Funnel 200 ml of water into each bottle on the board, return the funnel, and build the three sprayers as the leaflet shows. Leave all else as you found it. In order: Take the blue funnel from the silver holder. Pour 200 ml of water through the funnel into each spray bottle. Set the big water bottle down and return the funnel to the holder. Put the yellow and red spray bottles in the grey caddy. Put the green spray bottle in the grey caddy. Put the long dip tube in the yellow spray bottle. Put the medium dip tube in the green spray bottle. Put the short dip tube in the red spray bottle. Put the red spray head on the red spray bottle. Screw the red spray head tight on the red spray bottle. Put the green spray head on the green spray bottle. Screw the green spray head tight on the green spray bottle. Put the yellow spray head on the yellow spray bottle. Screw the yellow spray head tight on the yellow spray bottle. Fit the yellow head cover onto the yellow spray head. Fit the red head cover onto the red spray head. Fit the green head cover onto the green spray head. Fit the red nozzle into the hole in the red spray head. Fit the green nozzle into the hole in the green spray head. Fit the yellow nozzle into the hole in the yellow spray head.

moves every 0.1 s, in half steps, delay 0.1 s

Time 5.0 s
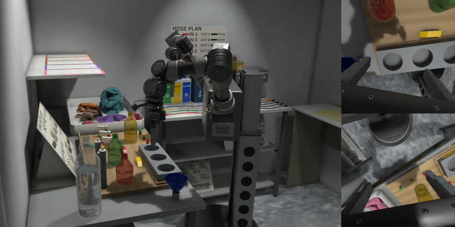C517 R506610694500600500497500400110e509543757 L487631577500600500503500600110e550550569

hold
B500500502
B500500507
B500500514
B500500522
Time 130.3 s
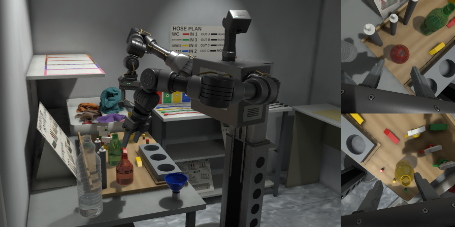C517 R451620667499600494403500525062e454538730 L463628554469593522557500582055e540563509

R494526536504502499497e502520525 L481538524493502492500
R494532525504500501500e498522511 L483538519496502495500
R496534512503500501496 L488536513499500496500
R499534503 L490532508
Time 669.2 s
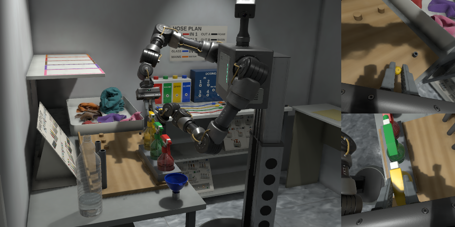C517 R481621629517587453406500467021e489532716 L470659683434566536548500588014e549646603

L568478482514520523500
L569480478511522524500
L567480472509522525500
L561482468505522526500
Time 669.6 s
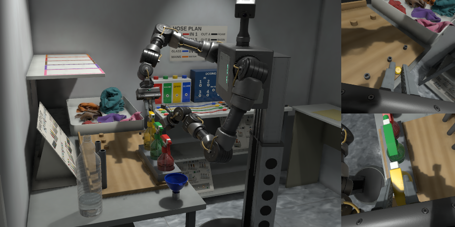C517 R481621629517587453406500467021e489532716 L483655679432553550560501580014e559651590

L554484462501522527500
L546486456495520529500
L543490453492520531500
L539492454490520531500
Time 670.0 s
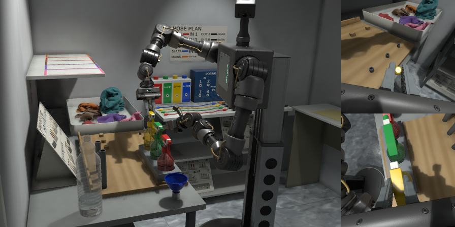C517 R481621629517587453406500467021e489532716 L495651672431540561570513570014e567651573

L539492454488520532500
L536490453488520532500
L538490453490520531500
L536492453490520531500
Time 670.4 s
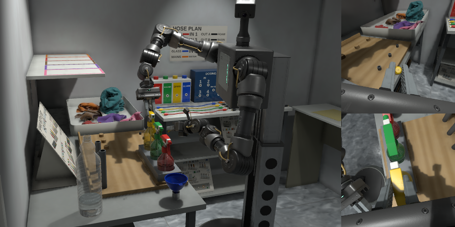C517 R481621629517587453406500467021e489532716 L503649662433530567574534558014e573647557

L537492455488518532500
L531492455486518533500
L529494456485516531500
L523494458483516531500e509460442
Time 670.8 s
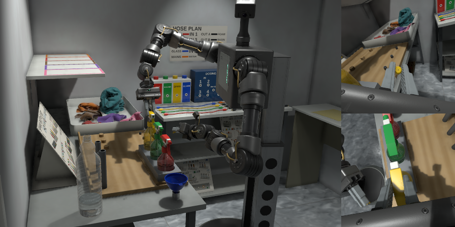C517 R481621629517587453406500467021e489532716 L510647653436522574571555545014e579640543

L520492461483514531500e505462449
L516492462482512532500
L517492464481512530500
L517492464482512532500
